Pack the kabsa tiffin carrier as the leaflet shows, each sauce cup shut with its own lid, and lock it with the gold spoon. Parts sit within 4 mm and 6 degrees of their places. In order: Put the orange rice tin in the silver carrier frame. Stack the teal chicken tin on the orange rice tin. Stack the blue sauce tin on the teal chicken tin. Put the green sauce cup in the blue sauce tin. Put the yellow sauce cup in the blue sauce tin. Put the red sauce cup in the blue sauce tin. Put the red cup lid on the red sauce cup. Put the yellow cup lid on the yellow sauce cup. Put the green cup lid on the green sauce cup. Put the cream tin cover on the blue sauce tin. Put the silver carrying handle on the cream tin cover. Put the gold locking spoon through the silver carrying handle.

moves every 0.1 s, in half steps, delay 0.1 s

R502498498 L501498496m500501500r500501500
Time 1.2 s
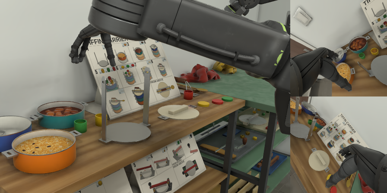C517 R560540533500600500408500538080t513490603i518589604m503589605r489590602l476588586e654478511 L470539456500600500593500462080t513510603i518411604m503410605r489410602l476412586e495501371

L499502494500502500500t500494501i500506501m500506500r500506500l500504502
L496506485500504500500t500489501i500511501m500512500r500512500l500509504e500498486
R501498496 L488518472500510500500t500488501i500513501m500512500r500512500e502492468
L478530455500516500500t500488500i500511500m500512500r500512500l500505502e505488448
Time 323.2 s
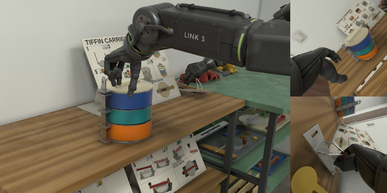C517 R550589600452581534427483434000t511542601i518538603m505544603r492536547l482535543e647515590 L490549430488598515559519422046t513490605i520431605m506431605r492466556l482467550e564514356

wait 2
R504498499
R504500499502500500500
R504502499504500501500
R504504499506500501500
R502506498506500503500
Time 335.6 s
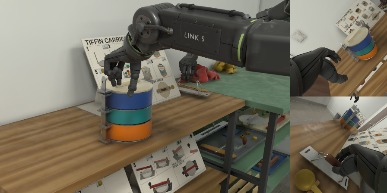C517 R551584597500600500442500419017t513524604i520554605m505554605r492536548l482535543e628519590 L490549430488598515559519422046t513490605i520431605m506431605r492466556l482467550e564514356

R516476490t500506499i499497499m500496499
R522470487500502502500t500505499m500497499r500500501l501500501
R527466478500502502500t500504499i499498499m500498499r500500502l501499502
R537466469500506502500t500503499i500499500r500499503l501499503
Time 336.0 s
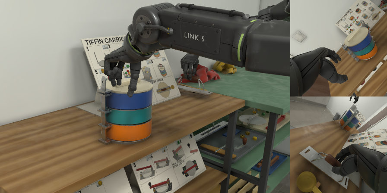C517 R553581596500600500441500419018t513523605i520554605m505554605r492536547l481535543e631516591 L490549430488598515559519422046t513490605i520431605m506431605r492466556l482467550e564514356

R544466460500508502500r500499503l500499503
R547468450497510504500t500505499
R546468444497510504500t500507499i500497499m500497499
R535468440498512502500r500500499l500500499
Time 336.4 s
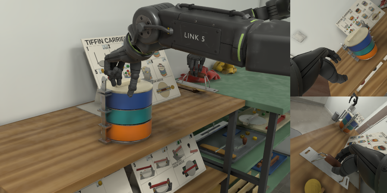C517 R559575590498600501438499422019t513523605i520555606m505554605r492535551l482534546e639504593 L490549430488598515559519422046t513490605i520431605m506431605r492466556l482467550e564514356

R521466438498516502500m500496499
R499464437498520502500t500505499m500497499
R483464437498524502500t500504499l501500500e502480498
R466464439500524500500t500503499i499498500m499498499r500500501l501500501
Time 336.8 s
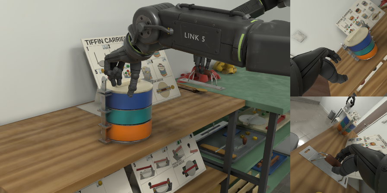C517 R563570580497600501431498427018t513523605i520554605m506554605r492535550l482534545e643490593 L490549430488598515559519422046t513490605i520431605m506431605r492466556l482467550e564514356

R458466440500526500500r500500502
R454466437500526500500t500503499i500499499l500500502
R452466437500526502500i500499499r500500502
R450464436500526502500
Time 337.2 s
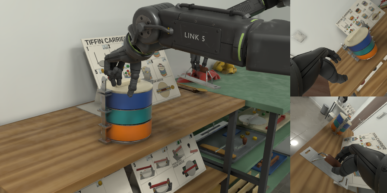C517 R558565571497600501423499437019t513522605i520554606m505554605r492535551l482534546e642492594 L490549430488598515559519422046t513490605i520431605m506431605r492466556l482467550e564514356

R450464436500526502500t500508498i500497500m500497499
R450464440500528502500t500510498i499496500m500496499r500500498l500500499
R449464446500530502500t500499501i500501501m501502501r500499503l500499502
R448460450500530502500r500499503
